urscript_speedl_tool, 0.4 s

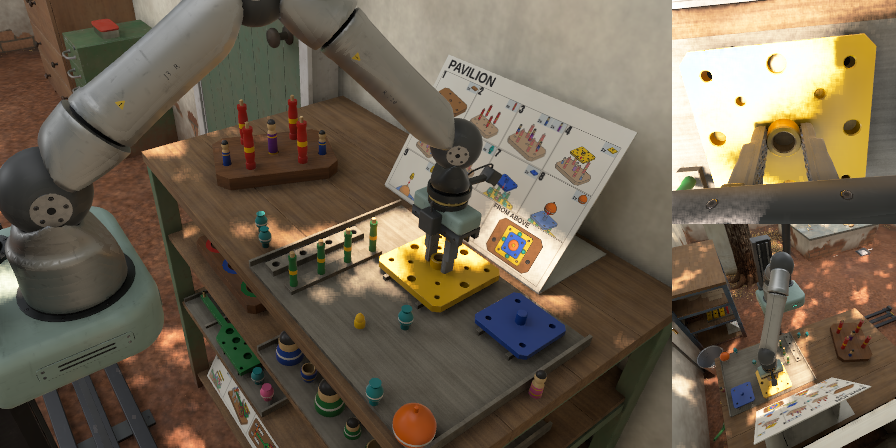R 180 630 763, 0 100 0, 57 0 -82, 30. Base. Camera 1533, 0 59 81, 100 0 0

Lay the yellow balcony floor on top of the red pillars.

speedl(in_tool([-0.002, -0.004, -0.042, 0.00, 0.00, 0.00]), a=5)
rq_move(209)
set_base([0.000, 0.000, 0.000])
